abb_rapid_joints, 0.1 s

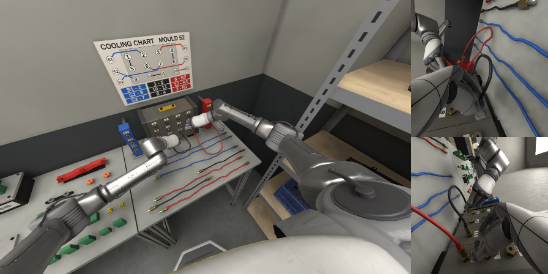R joints 47 39 -43 71 116 -47 -110, 766 -136 124, 57 40 -72, -28 92 29, 12, tips 16 31 122, 18 71 124, 6 46 80, -11 44 71. L joints 42 25 -62 89 16 -42 -12, 711 -3 76, 63 14 -77, -21 98 0, 0, tips 18 -40 123, 19 -62 124, 7 -49 69, -11 -46 61. Torso joints 873. Base. Camera 134 -27 712, 65 -22 -73, -32 -95 0
T_ROB_R: MoveAbsJ [47.4,39.2,-42.7,70.6,116.1,-47.2,-110.4], vmax, fine, tool0;
T_ROB_R: g_MoveTo 11.5;
T_ROB_R: Set_thumb [16.4,31.0,122.4];
T_ROB_R: Set_index [17.7,71.0,123.7];
T_ROB_R: Set_middle [6.4,46.5,79.8];
T_ROB_R: Set_ring [-10.6,43.7,71.4];
T_ROB_L: MoveAbsJ [41.8,24.8,-62.3,89.0,15.6,-42.1,-11.9], vmax, fine, tool0;
T_ROB_L: g_MoveTo 0.0;
T_ROB_L: Set_thumb [17.9,-40.1,122.5];
T_ROB_L: Set_index [18.8,-61.7,124.0];
T_ROB_L: Set_middle [7.0,-48.5,69.1];
T_ROB_L: Set_ring [-10.8,-45.9,61.1];
Set_torso [873.4];
Set_base [0.0,0.0,0.0];

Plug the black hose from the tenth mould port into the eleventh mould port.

T_ROB_R: MoveAbsJ [47.5,38.9,-42.4,70.0,116.4,-47.7,-110.6], vmax, fine, tool0;
T_ROB_R: Set_thumb [16.3,31.2,122.4];
T_ROB_R: Set_index [17.4,70.4,123.0];
T_ROB_R: Set_middle [6.3,46.8,80.2];
T_ROB_R: Set_ring [-10.6,43.7,71.5];
T_ROB_L: MoveAbsJ [43.4,23.7,-63.0,87.3,17.3,-41.4,-12.9], vmax, fine, tool0;
T_ROB_L: Set_thumb [17.9,-46.1,120.4];
T_ROB_L: Set_index [19.9,-55.3,120.9];
T_ROB_L: Set_middle [7.0,-48.5,69.3];
T_ROB_L: Set_ring [-10.8,-45.9,61.2];
Set_base [-0.1,0.0,0.0];
